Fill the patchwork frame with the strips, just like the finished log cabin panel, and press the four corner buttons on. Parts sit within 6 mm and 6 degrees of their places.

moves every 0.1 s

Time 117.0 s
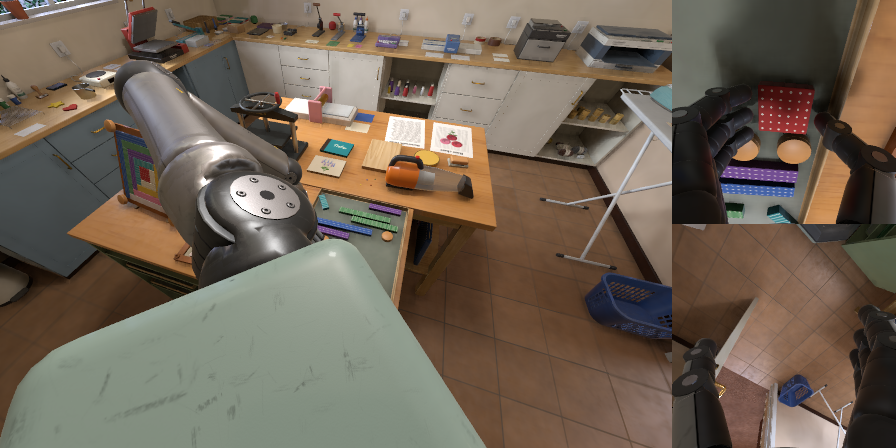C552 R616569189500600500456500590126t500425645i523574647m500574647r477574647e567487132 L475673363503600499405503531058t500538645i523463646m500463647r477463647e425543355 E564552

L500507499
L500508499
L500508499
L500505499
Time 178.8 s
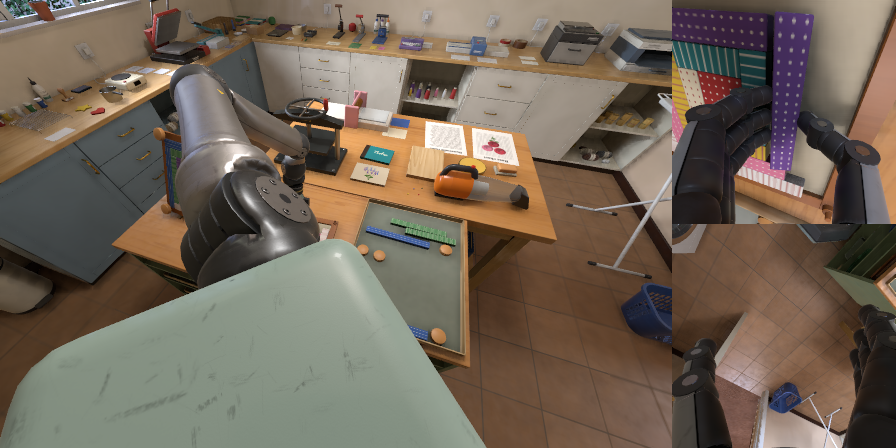C552 R616570189500600500456500590126t500425645i523574647m500574647r477574647e567487132 L464672384492595470525531592022t500521645i523482647m500482646r477482647e440548365 E564552

L501499499
L501499499t500501500i500499500m500499500r500499500
L500498499t500501500i500499500m500499500r500499500
L499497499t500503500i500497500m500497500r500497500
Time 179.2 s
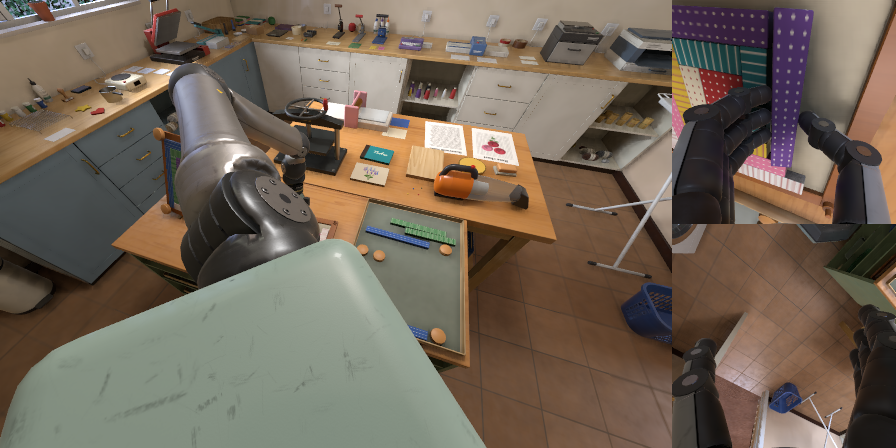C552 R616570189500600500456500590126t500425645i523574647m500574647r477574647e567487132 L464671384492595470525531592025t500523645i523480647m500480647r477480647e440547365 E564552

L499498497t500505500i500495500m500495500r500494500
L498499495t500504500
L498500494500499500500t500502500
L498501494
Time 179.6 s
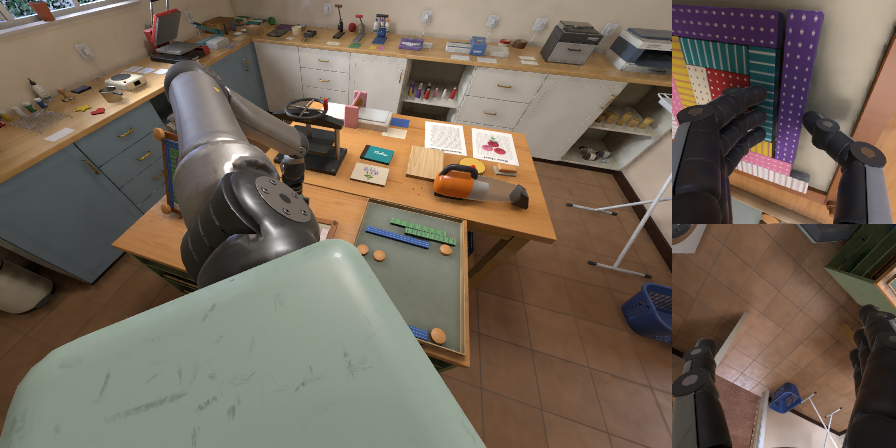C552 R616570189500600500456500590126t500425645i523574647m500574647r477574647e567487132 L464671382493595470524531592033t500527645i523476647m500476647r477475647e439546364 E564552

L499501494r500500499
L499501495
hold
L500501498
L500501498
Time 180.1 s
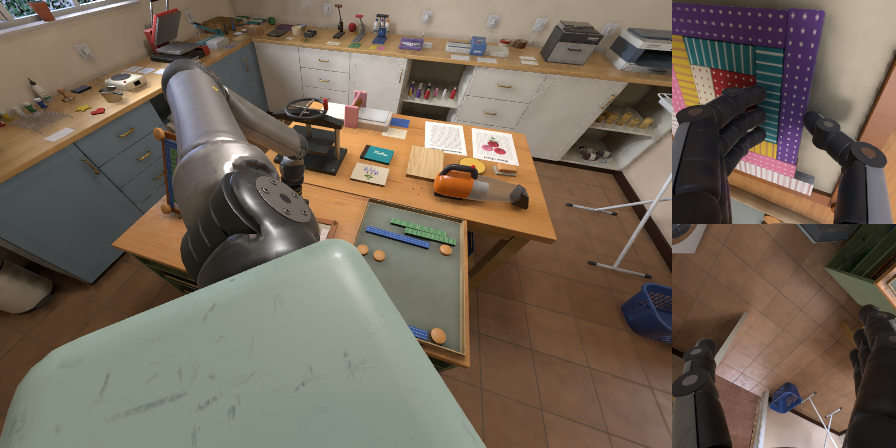C552 R616570189500600500456500590126t500425645i523574647m500574647r477574647e567487132 L464671380493595470524531592034t500528645i523475647m500475647r477475646e438546364 E564552

hold
Lt500498499
L500500502
L501498505
L501491504
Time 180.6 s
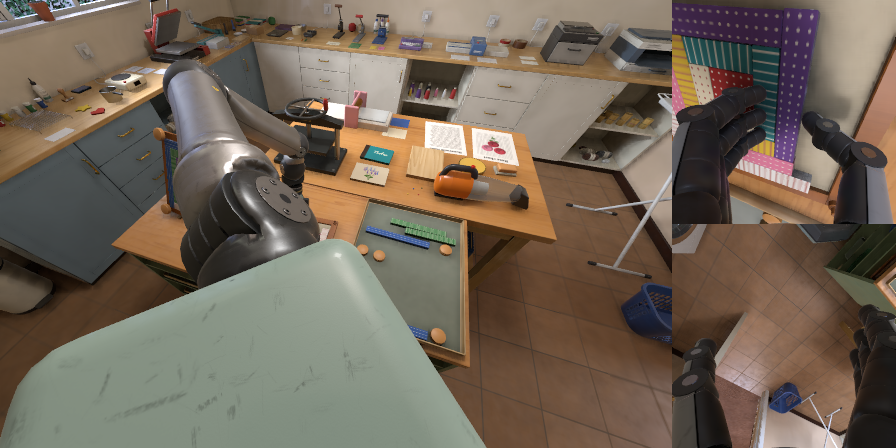C552 R616570189500600500456500590126t500425645i523574647m500574647r477574647e567487132 L464670381493595470524531592033t500526645i523475647m500475647r477475646e439546364 E564552

L500483501501500500500
L498480497507500499500t500500501
L498481494512500497500
L499488495508500497500
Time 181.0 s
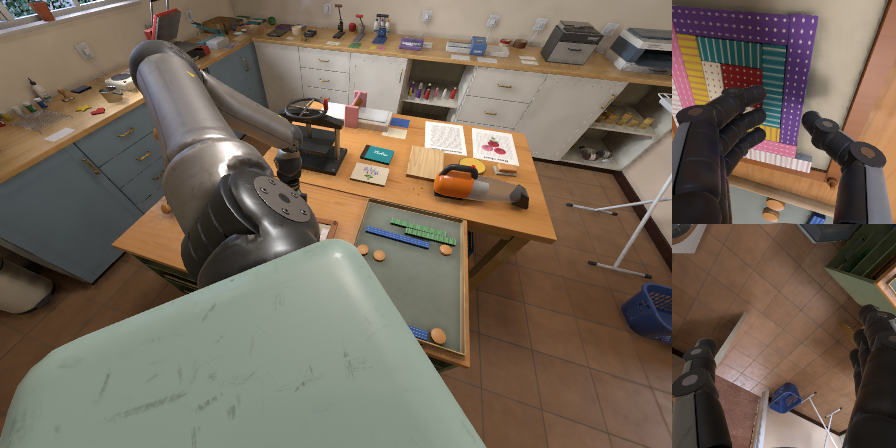C552 R616570189500600500456500590126t500425645i523574647m500574647r477574647e567487132 L464663381494598479525522594033t500526645i523475647m500475647r477475646e432538360 E564552

L500495498503500499500
hold
hold
hold
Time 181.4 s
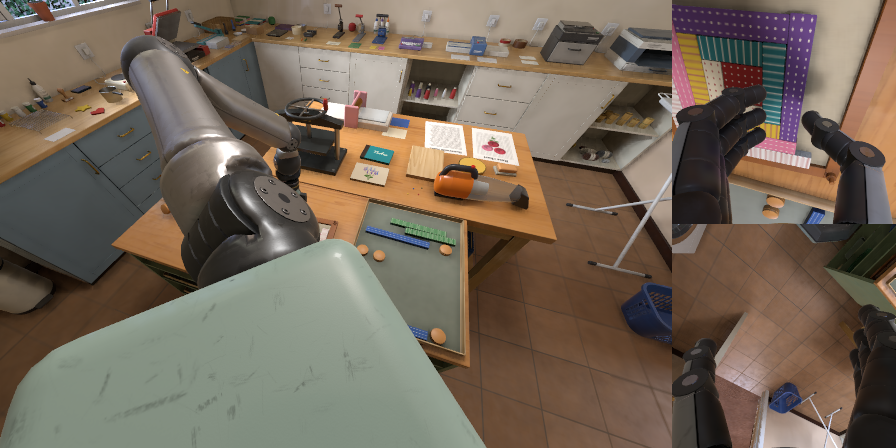C552 R616570189500600500456500590126t500425645i523574647m500574647r477574647e567487132 L464661381495598482525519595033t500526645i523475647m500475647r477475646e431536358 E564552

hold
B503497500
L499501499 B511490500
B522479501
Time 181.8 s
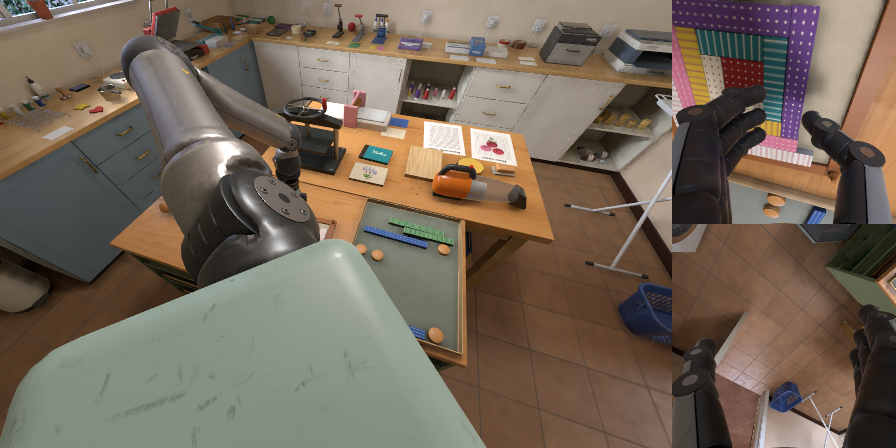C552 R617569189500600500456500590126t500425645i523574647m500574647r477574647e567487132 L465662381496598481525519595033t500526645i523475647m500475647r477475646e432536358 E564552

B532469501
B538463501
B540463501
B537465501
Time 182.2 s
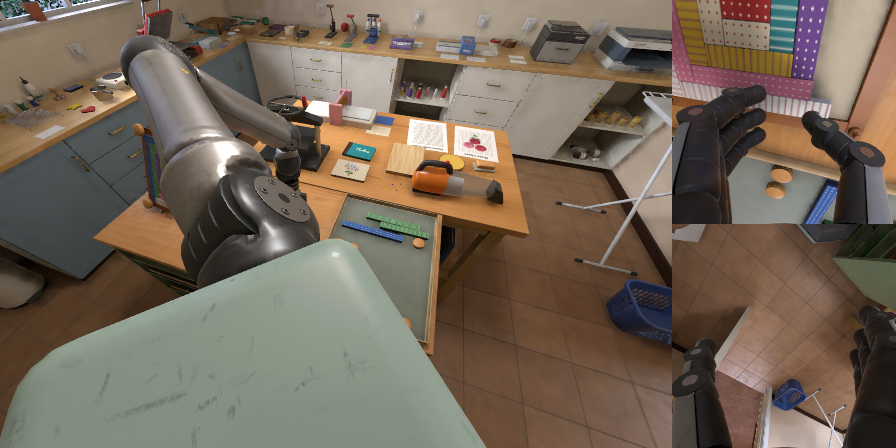C552 R616570189500600500456500590126t500425645i523574647m500574647r477574647e566487133 L464661381495598482525519595033t500526645i523475647m500475647r477475646e430536359 E564552

B530472501
B520481501
B508492501
hold
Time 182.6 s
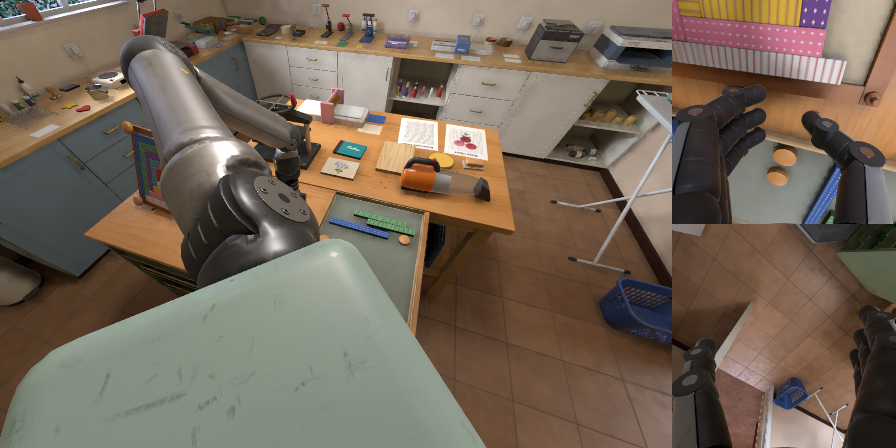C552 R616570189499600500456500590126t500425645i523574647m500574647r477574647e565487133 L463661381495598482525519595033t500526645i523475647m500475647r477475646e429536359 E564552

hold
hold
hold
hold
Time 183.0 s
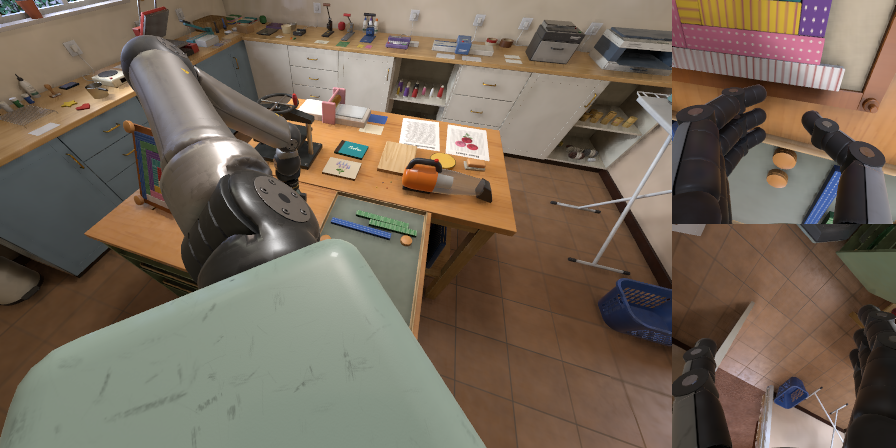C552 R616570189500600500456500590126t500425645i523574647m500574647r477574647e567487132 L464662381495598481525519595033t500526645i523475647m500475647r477475646e431536358 E564552

hold
hold
hold
hold
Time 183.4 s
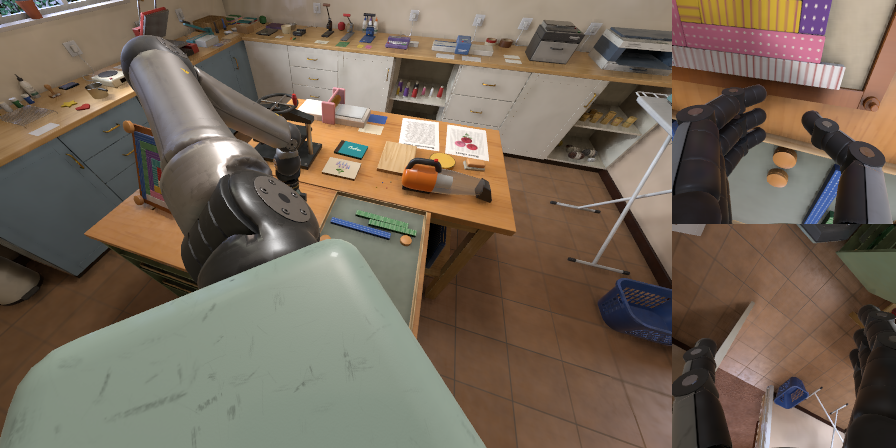C552 R616569189500600500456500590126t500425645i523574647m500574647r477574647e567487132 L464662381495598481525519595033t500526645i523475647m500475647r477475646e431536358 E564552

L528499500t500501500i500499500m500499500r500499500
L555497501501501500500
L566497501
L563499500501501500500
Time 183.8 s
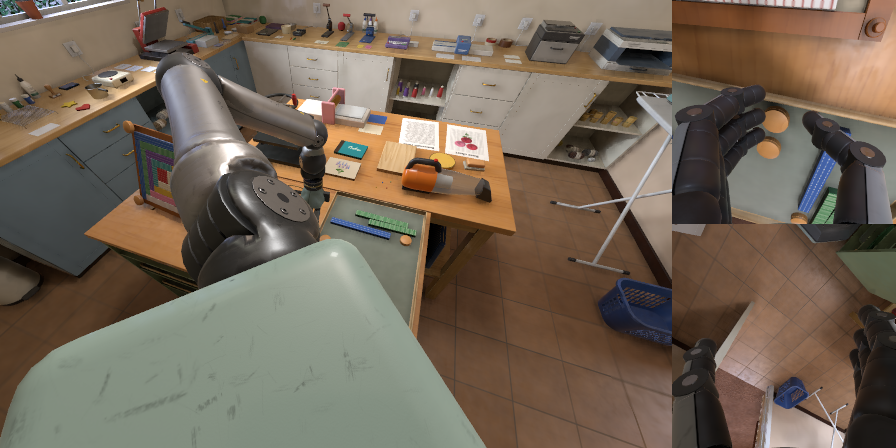C552 R616570189500600500456500590126t500425645i523574647m500574647r477574647e567487132 L482660381495598482526518595034t500527645i523475647m500475647r477475646e437543364 E564552

L560501499
L560501497501501500500
L563502498501502499500
L564503499
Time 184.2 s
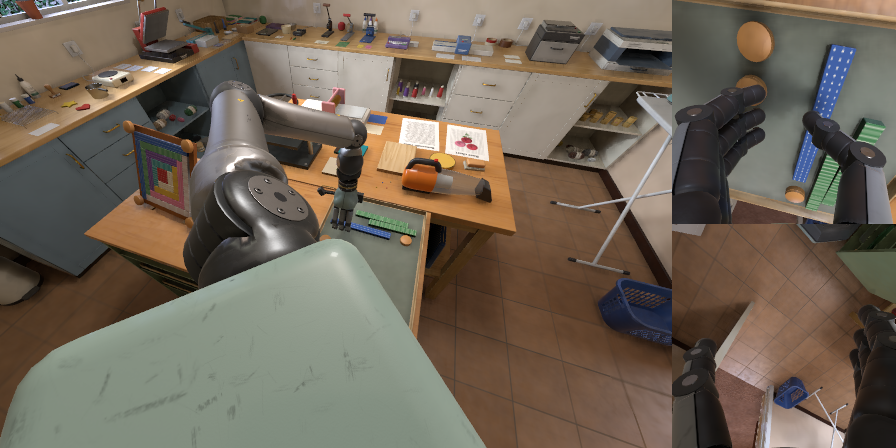C552 R616570189500600500456500590126t500425645i523574647m500574647r477574647e567487132 L513661381496599483528517594035t500527645i523474647m500475647r477475646e452556370 E564552

L563503501501501500500
L562502503e552522506
L561502502501501500500e558511505
L561501501e560502502
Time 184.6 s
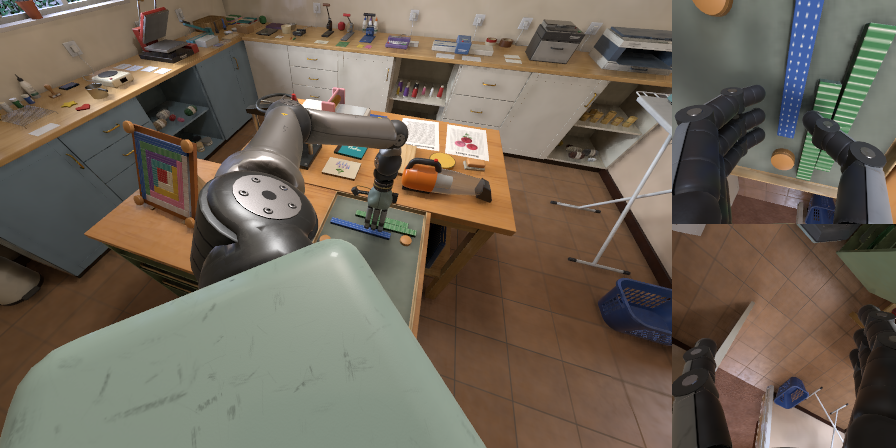C552 R616570189500600500456500590126t500425645i523574647m500574647r477574647e567487132 L540662381495599484530517594035t500527645i523474647m500475647r477475646e476566373 E564552

L560502502502501499500e563494500
L561503503502501499500e564489494
L560504504502501499500e569488489
L556505504e566492482
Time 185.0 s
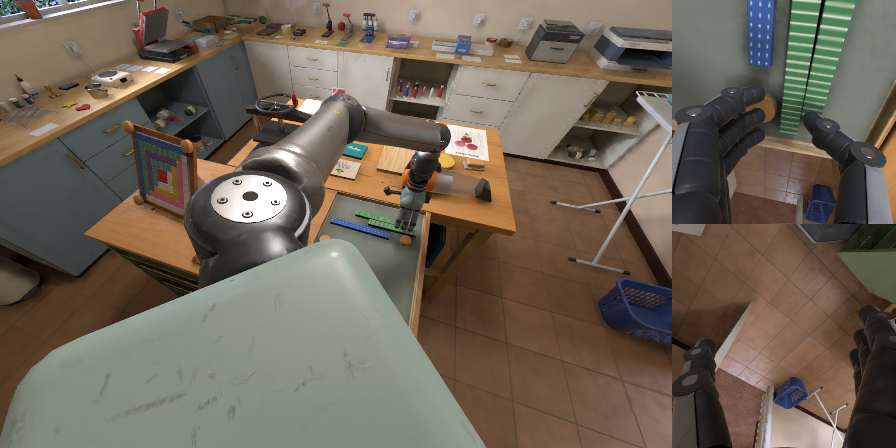C552 R616570189500600500456500590126t500425645i523574647m500574647r477574647e566487132 L563663383495599485531515594035t500527645i523474647m500475647r477475646e504562370 E564552

L534502503502501499500e539497487
L511501500e513499496
hold
L497501499500500500500
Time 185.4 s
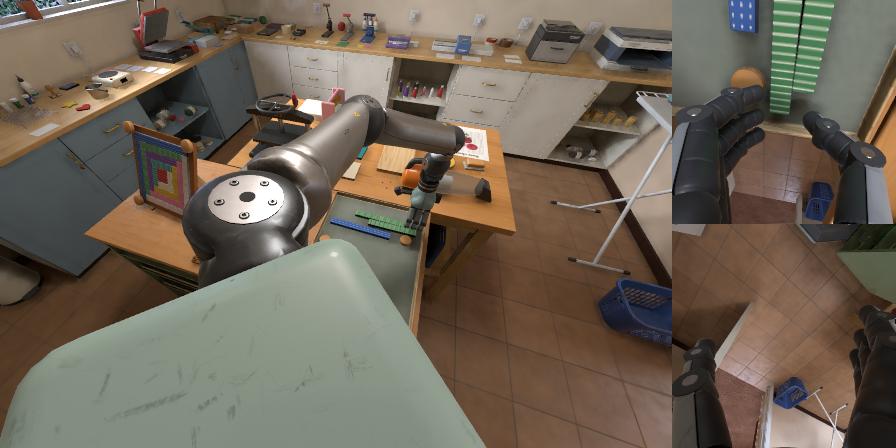C552 R616570189500600500456500590126t500425645i523574647m500574647r477574647e567487132 L572663383496599487532514594035t500527645i523474647m500475647r477475646e514561367 E564552

hold
L500501499
L499502499499500500500
L498507497495500501500
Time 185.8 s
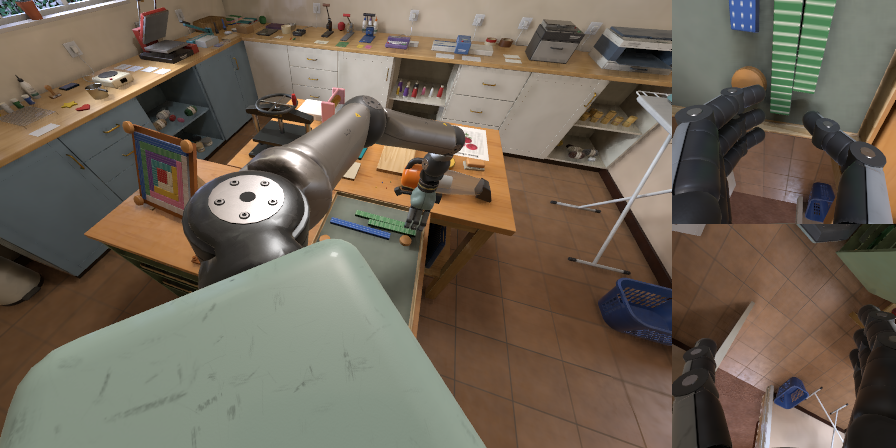C552 R616570189500600500456500590126t500425645i523574647m500574647r477574647e566487132 L572664383495599486532515594035t500527645i523474647m500475647r477475646e514562366 E564552

L497513496491500503500
L498515495489500504500e535512479
L500514495490500503500e537513475
L501511497495500501500e525513482
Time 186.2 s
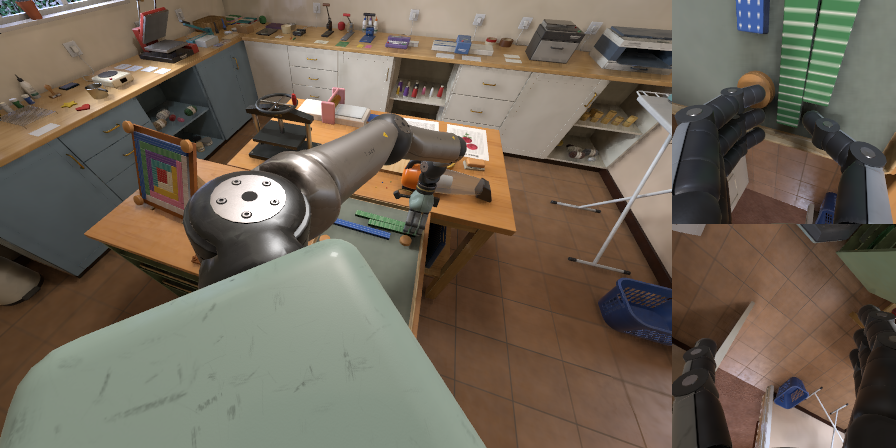C552 R616570189500600500456500590126t500425645i523574647m500574647r477574647e566487132 L572670381491595471530530590035t500527645i523474647m500475647r477475646e527567358 E564552

L499510498e511510491
L492508504500500500500e502505499
L488504509e498502502
L486503512e496501504
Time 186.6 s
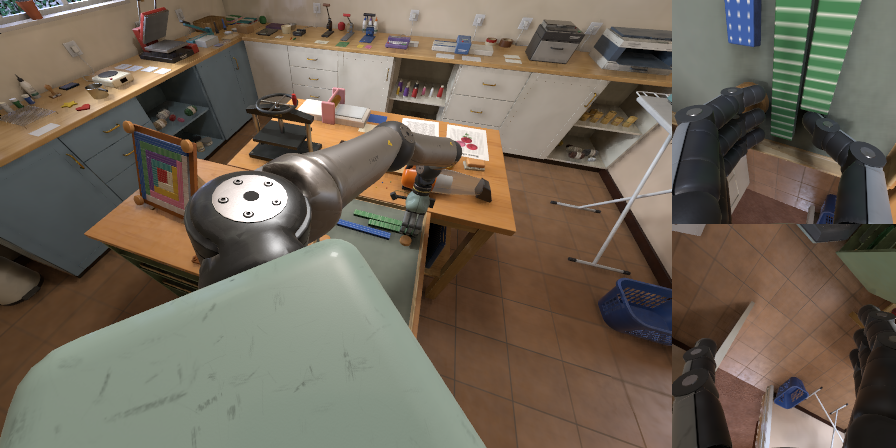C552 R616570189500600500456500590126t500425645i523574647m500574647r477574647e566487132 L569672383491595471531531590035t500527645i523474647m500475647r477475646e529569357 E564552

L486503511
L486501511
L486500510t500501500
L491500506
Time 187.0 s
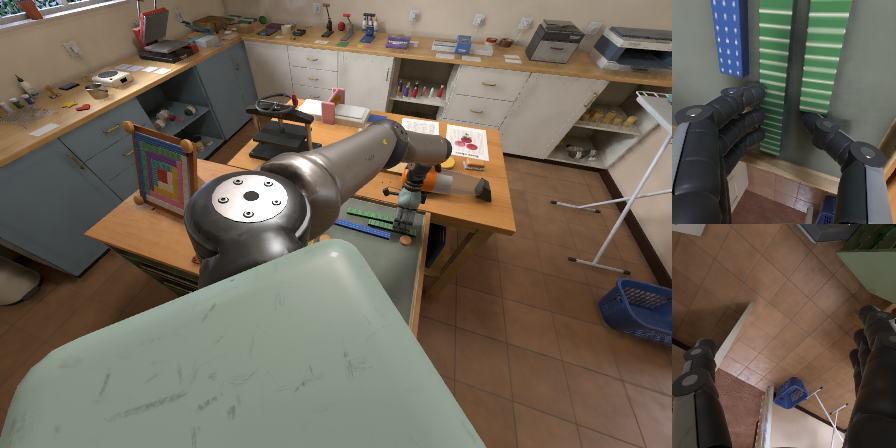C552 R616570189500600500456500590126t500425645i523574647m500574647r477574647e566487132 L564673388491595471531531590034t500527645i523474647m500475647r477475646e526569359 E564552

L497500501
L500495498
L500488497
L500482498
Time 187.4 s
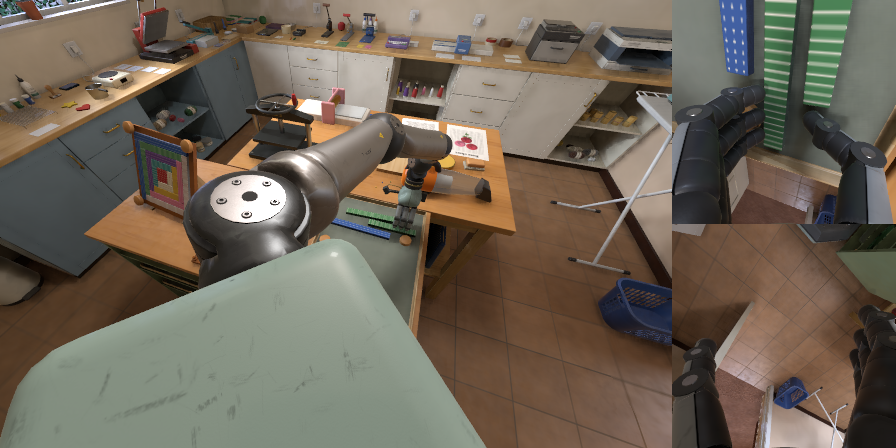C552 R616570189500600500456500590126t500425645i523574647m500574647r477574647e566487132 L563669388490595471531531590035t500527645i523474647m500475647r477475646e524567360 E564552

L498482500
L499488500
L499496499
hold
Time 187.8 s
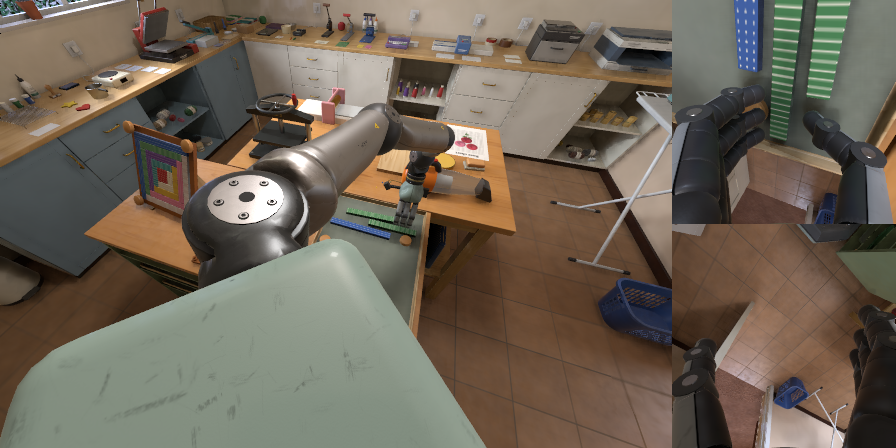C552 R616570189500600500456500590126t500425645i523574647m500574647r477574647e566487132 L563665388490595471531531590035t500527645i523474647m500475647r477475646e522563362 E564552

hold
L491503495504500499500t500498500i500503500m500502500r500501500
L485501494510500497500i500501500m500501500r500500501e447494526
L483497496514500495500t500495499i500503500m500502500r500502500
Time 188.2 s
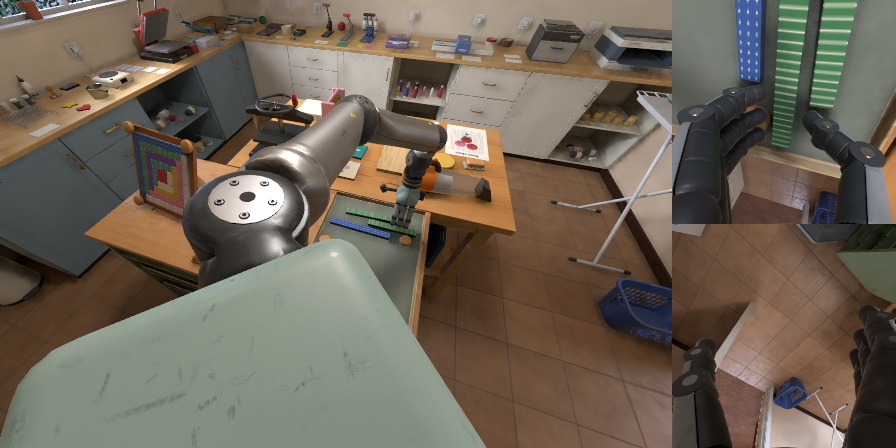C552 R616570189500600500456500590126t500425645i523574647m500574647r477574647e566487132 L560665387493598480531521593033t500526645i523476647m500476647r477475647e511562368 E564552

L481498495517500494500t500498500m500502500
L483501492515501494500t500498500m500501500
Lt500495498i500504499m500503499r500503499
L498501497502500499500t500499500i500501500m500501500r500502500
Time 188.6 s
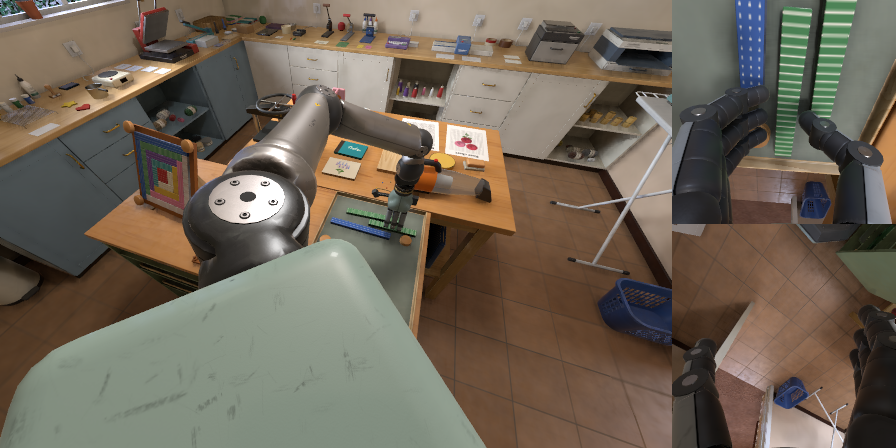C552 R616570189500600500456500590126t500425645i523574647m500574647r477574647e567487132 L555665386499600497533503594027t500522644i523479647m500478646r477477646e493559373 E564552

hold
Lt500502501i500499500
L499503499
L502512499
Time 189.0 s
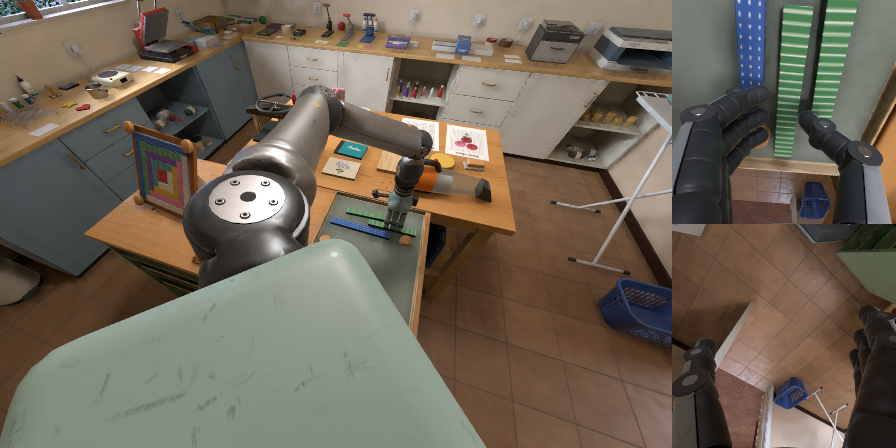C552 R616570189500600500456500590126t500425645i523574647m500574647r477574647e567487132 L555666385499600497532503595028t500523645i523478647m500478647r477478646e493560373 E564552

L505518499
L504516498
L501512498
L500508499500499500500
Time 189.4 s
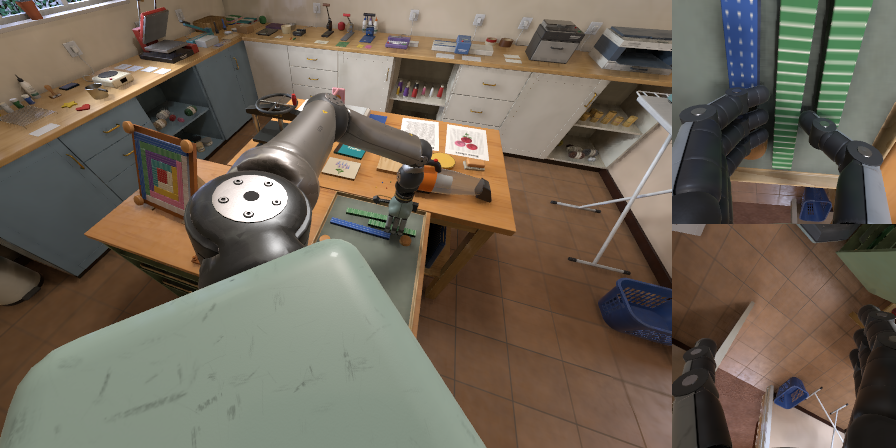C552 R616570189500600500456500590126t500425645i523574647m500574647r477574647e566487132 L557673385499600497532503595028t500523645i523478646m500478647r477478646e496563372 E564552

L499508499
L499509500
L499509500
L499505500i500498501
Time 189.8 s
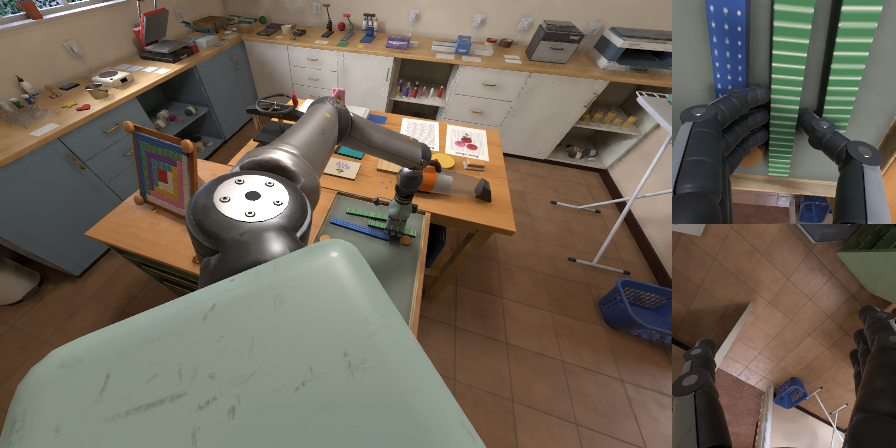C552 R616570189500600500456500590126t500425645i523574647m500574647r477574647e567487132 L557675385499600497532503595027t500522644i523479646m500478647r477478646e497564372 E564552

Lt500500501i500500501m500501500r500501500
Lt500497500i500504500m500504500r500504500
Lt500496501i500505500m500505500r500505500
Li500506500m500505500
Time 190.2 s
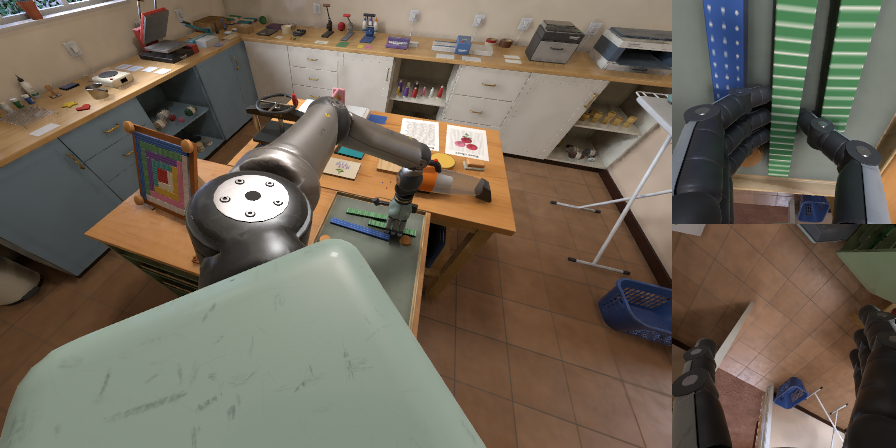C552 R616570189500600500456500590126t500425645i523574647m500574647r477574647e567487132 L557675386499600497532503595023t500521645i523481647m500481647r477480647e497564372 E564552

Lt500501501i500501500m500501500r500501500
L499502498t500497499i500502499m500502499r500502499
L499497498t500493497i500504498m500503498r500504498
L499482498t500489496i500505498m500505498r500505498
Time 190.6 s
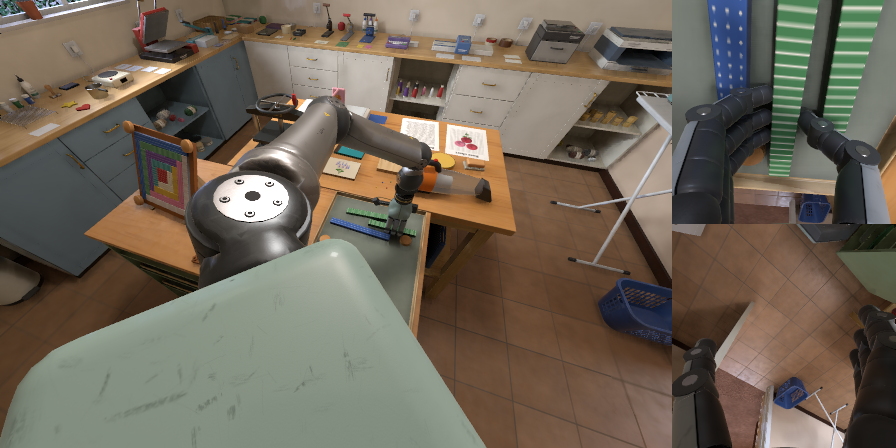C552 R616570189500600500456500590126t500425645i523574647m500574647r477574647e566487132 L556674385499600497532503595022t500521645i523482647m500481646r477481646e497564372 E564552

L499466499
L498471499t500489496i500505498r500505499
L499488499i500506498
hold
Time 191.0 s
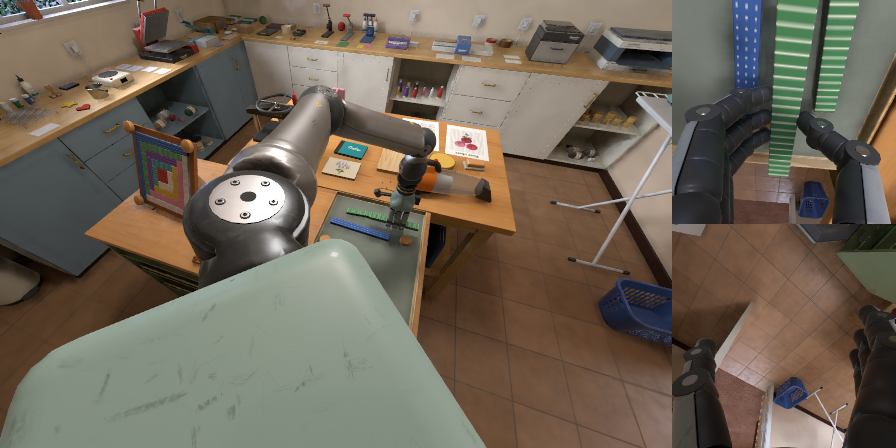C552 R616570189500600500456500590126t500425645i523574647m500574647r477574647e567487132 L557664385499600497532503595021t500520644i523482646m500481646r477481646e494559373 E564552

Lt500490497m500505499
hold
hold
L472499500498492500500
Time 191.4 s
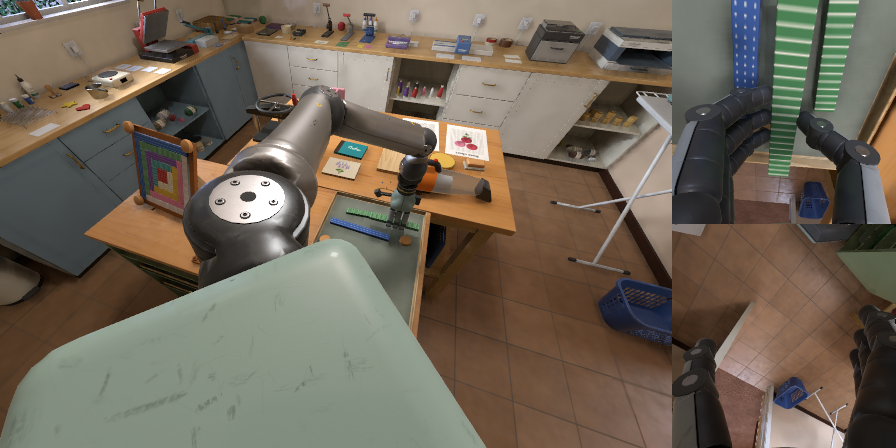C552 R616570189500600500456500590126t500425645i523574647m500574647r477574647e566487132 L556664385499600496531504595021t500520644i523482646m500481646r477481647e494560373 E564552

L445498500497484501500
L432498500497480500500
L431498499497480500500
L432499499496480500500
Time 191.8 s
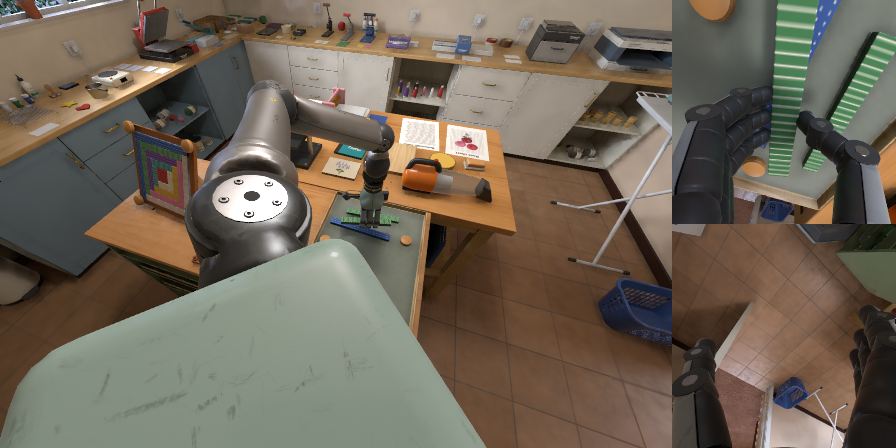C552 R616569189500600500456500590126t500425645i523574647m500574647r477574647e567487132 L528663385500600492502508600021t500520644i523482646m500481646r477481647e469557374 E564552

L434499498496480500500
L434498499496480500500
L434497500496481500500
L435497500496481499500e450488477
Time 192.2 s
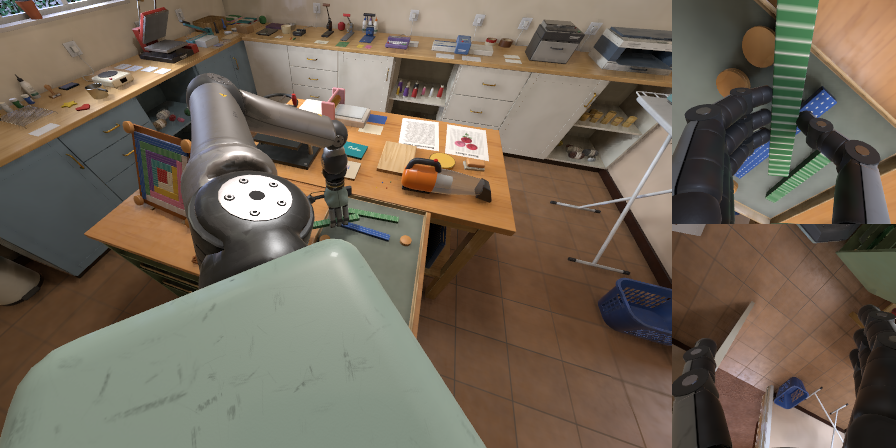C552 R616570189500600500456500590126t500425645i523574647m500574647r477574647e567487132 L499662385504599487473514595021t500520644i523482646m500481646r477481647e444552367 E564552

L435499498497480499500e452491473
L435501497497480499500e456491471
L436501496497481498500e461488470
L434502497497481498500e463489469
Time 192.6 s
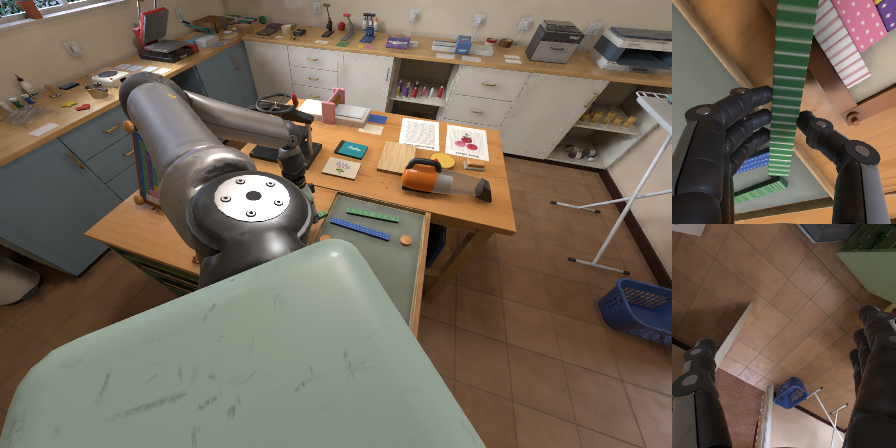C552 R616570189500600500456500590126t500425645i523574647m500574647r477574647e567487132 L471662384510598484446519582021t500520644i523482646m500481646r477481647e424547355 E564552

L432502499497480498500e467491469
L432502499497480498500e471493470
L433502497497481498500e477495473
L434502497498480498500e480498474
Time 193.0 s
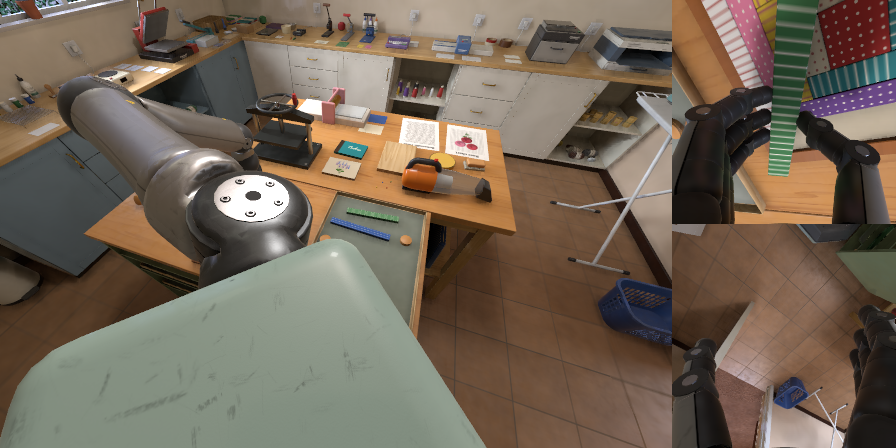C552 R616569189500600500456500590126t500425645i523574647m500574647r477574647e567487132 L443662384518597484425524562021t500520644i523482646m500481646r477481647e412544342 E564552

L435502498499480498500e484500477
L433503498499480497500e488503481
L433503498499481497500e490505485
L434502496499481497500e492508488
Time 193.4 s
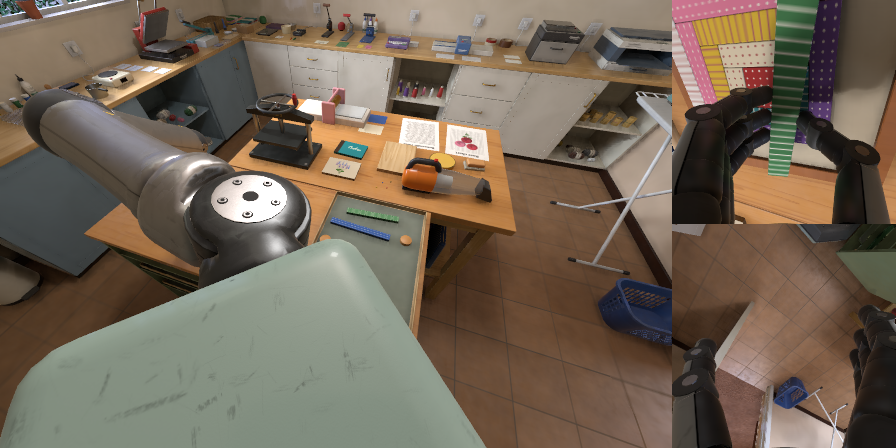C552 R616569189500600500456500590126t500425645i523574647m500574647r477574647e567487132 L414663383527596489412529537021t500520644i523482646m500481646r477481647e406545334 E564552

L441501496499482498500e494512491
L463501497499488499500e498508497
L488501499
hold
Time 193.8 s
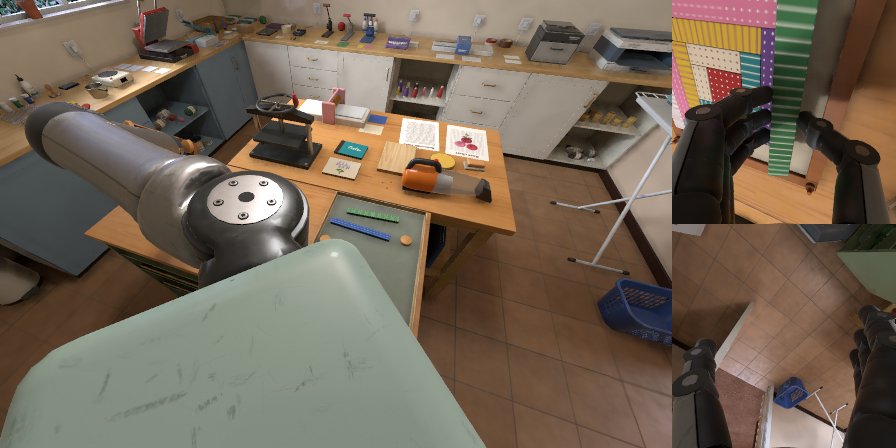C552 R616570189500600500456500590126t500425645i523574647m500574647r477574647e567487132 L401663383530595492408531523021t500520644i523482646m500481646r477481647e405549332 E564552

hold
hold
hold
hold
L501501500
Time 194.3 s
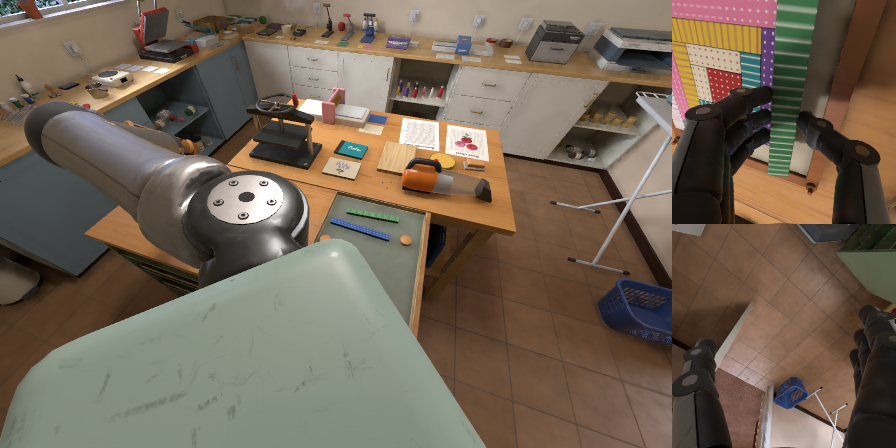C552 R616570189500600500456500590126t500425645i523574647m500574647r477574647e567487132 L401663383530595492408531524021t500520644i523482646m500481646r477481647e405548332 E564552

hold
hold
hold
L500511501
